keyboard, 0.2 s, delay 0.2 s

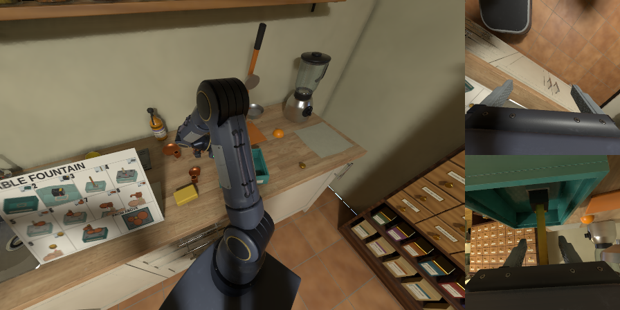R 15 516 482, 86 49 10, -11 0 99, 59. L -573 426 -154, 0 100 0, -59 0 -81, 110. Base. Head -54 48. Camera 639, 0 74 67, 100 0 0

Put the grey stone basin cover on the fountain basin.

R> a19 r5 s2 j1 x1
